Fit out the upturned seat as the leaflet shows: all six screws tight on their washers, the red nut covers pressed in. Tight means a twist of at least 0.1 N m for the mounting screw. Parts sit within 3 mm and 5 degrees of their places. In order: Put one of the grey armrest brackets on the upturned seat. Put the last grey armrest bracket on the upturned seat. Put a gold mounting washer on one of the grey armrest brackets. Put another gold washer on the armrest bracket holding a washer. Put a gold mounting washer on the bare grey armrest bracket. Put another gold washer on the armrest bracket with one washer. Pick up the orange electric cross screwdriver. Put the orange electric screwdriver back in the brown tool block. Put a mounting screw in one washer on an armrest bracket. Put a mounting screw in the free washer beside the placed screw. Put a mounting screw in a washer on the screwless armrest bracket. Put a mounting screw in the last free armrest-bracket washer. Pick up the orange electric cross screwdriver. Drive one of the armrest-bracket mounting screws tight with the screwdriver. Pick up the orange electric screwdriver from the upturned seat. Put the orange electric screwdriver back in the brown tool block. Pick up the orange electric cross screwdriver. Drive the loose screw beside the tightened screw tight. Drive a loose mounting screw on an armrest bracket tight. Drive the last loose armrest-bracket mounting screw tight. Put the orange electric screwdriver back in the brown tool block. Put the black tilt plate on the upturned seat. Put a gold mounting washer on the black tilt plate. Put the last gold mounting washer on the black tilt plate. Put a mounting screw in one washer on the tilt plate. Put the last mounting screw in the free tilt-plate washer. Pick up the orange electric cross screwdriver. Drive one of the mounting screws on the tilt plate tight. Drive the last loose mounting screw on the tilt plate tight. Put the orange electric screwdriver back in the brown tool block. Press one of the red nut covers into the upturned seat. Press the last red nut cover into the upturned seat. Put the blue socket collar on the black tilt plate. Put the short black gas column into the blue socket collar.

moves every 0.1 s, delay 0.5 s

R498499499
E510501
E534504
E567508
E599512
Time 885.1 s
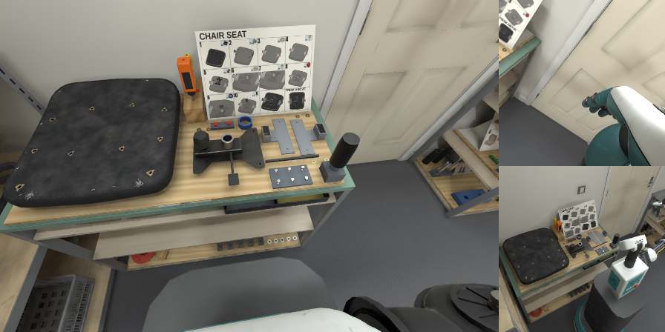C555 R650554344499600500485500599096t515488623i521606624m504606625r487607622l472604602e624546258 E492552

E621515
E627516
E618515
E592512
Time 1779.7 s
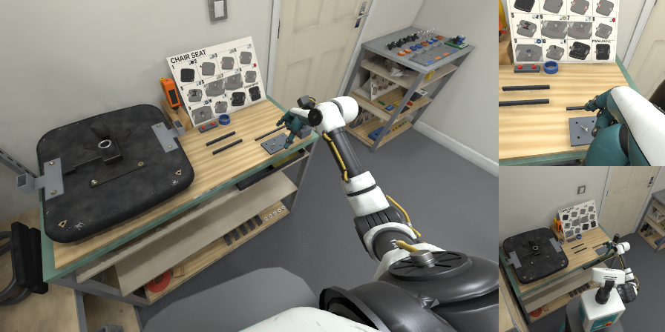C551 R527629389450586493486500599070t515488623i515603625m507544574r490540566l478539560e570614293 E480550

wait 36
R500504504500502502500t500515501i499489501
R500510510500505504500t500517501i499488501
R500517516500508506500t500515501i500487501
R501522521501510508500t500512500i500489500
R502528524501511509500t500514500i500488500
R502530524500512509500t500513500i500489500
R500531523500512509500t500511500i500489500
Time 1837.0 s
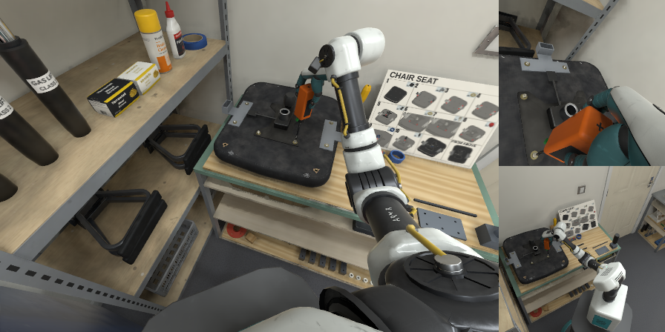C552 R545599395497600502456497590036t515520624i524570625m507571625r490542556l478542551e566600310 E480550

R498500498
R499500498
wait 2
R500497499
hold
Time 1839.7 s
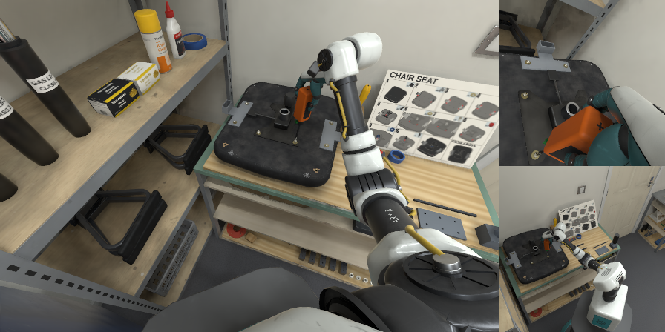C552 R545602396497600502456497590036t515520624i524570625m507571625r490542556l478542551e566601309 E480550

R499499499
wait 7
R500499498
hold
R499500499500501500500
R499500499
hold
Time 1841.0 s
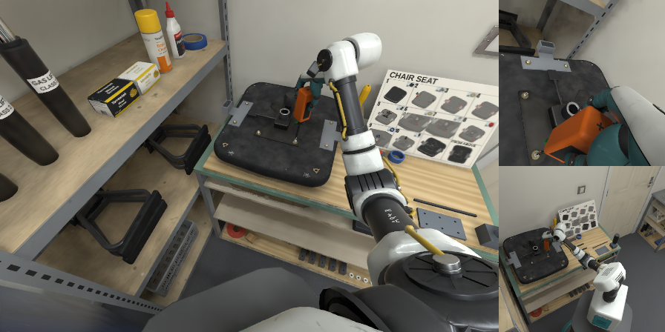C552 R545602396497600502456497590035t515520624i524570625m507571625r490542556l478542551e566601310 E480550

Rt505534489r499501500
hold
hold
hold
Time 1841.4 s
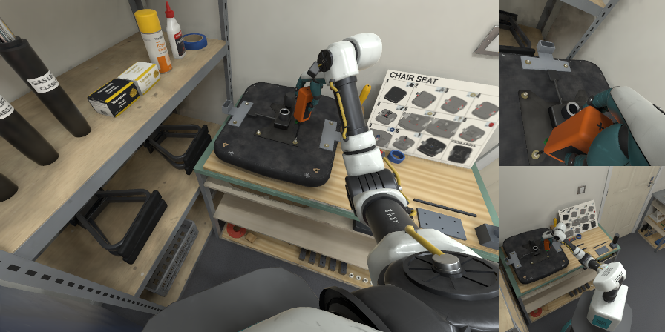C552 R545602396497600502457497590035t515520624i524570625m507571625r490542556l478542551e566601310 E480550

hold
hold
hold
hold
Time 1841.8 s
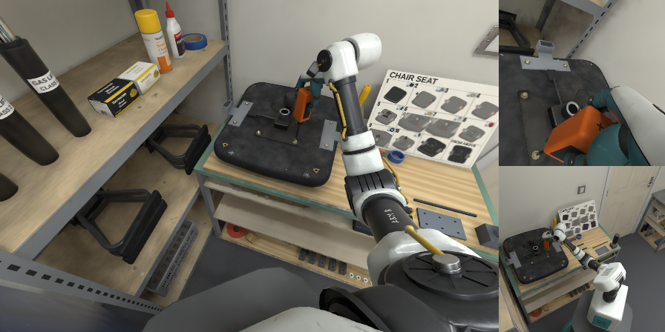C552 R545602396497600502457497590035t515520624i524570625m507571625r490543556l478542551e566601310 E480550

hold
R498500498
hold
R498500499
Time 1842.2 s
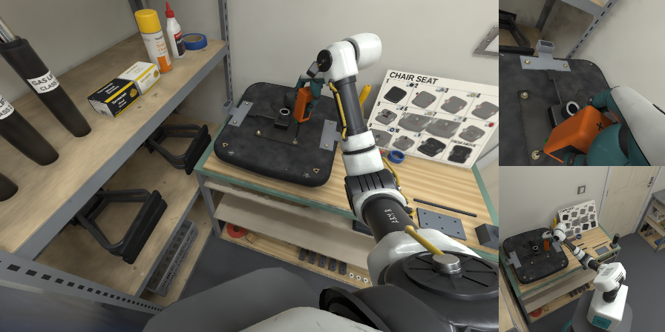C552 R545602396497600502457497590035t516520624i524570625m507571625r490543556l478542551e566601310 E480550

hold
Rt503535489
R500500499
hold
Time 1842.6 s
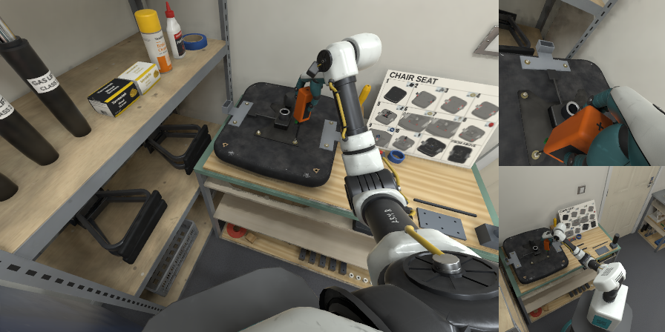C552 R545602396497600502457497590035t516520624i524570625m507571625r490543556l478542551e566601310 E480550

hold
R499500499500501500500
hold
R499501498
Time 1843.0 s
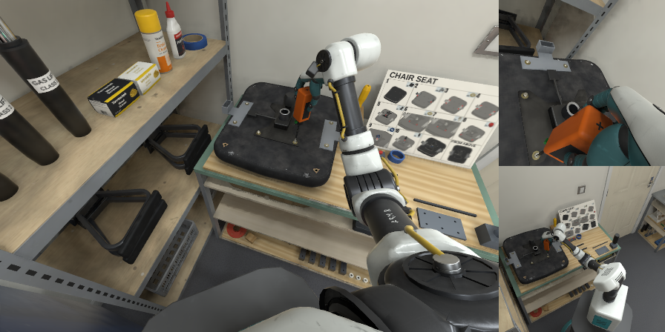C552 R545602396497600502457497590035t516520624i524570625m507571625r490543556l478542551e565601310 E480550

hold
hold
hold
hold
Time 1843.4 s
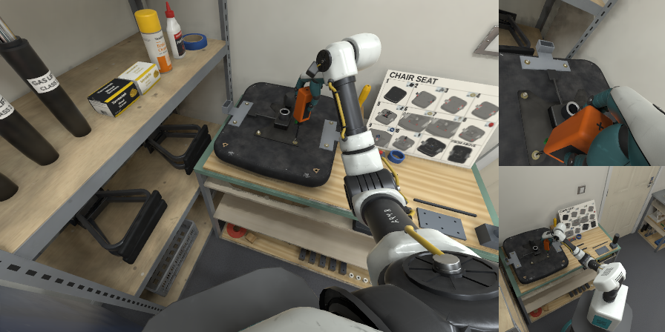C552 R545602396497600502457497590035t515520624i524570625m507571625r490543556l478542551e565601310 E480550

hold
hold
hold
hold
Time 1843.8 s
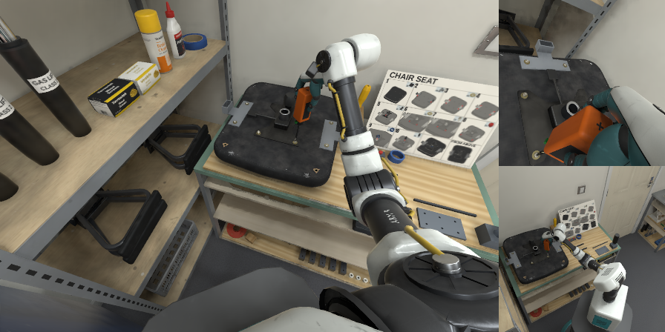C552 R545602396497600502458497591035t515520624i524570625m507571625r490543556l478542551e565601310 E480550

hold
hold
hold
R499501499
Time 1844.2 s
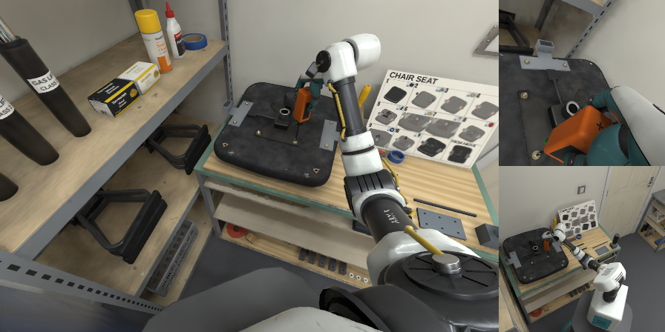C552 R545602396497600502458497591035t515520624i524570625m507571625r490543556l478542551e565601310 E480550

hold
hold
Rt502534489i498483496
hold
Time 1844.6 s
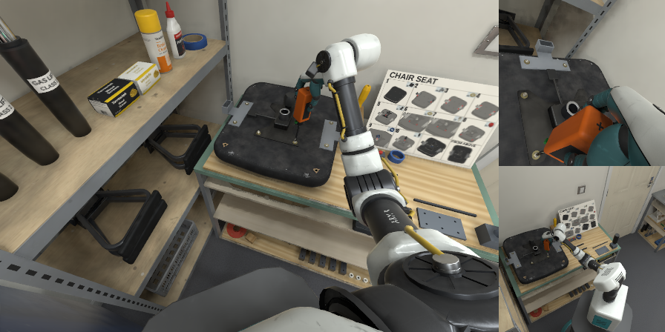C552 R545602396497600502458497591035t515520624i524570625m507571625r490543556l478542551e565601310 E480550

hold
R500501498500501500500
hold
hold
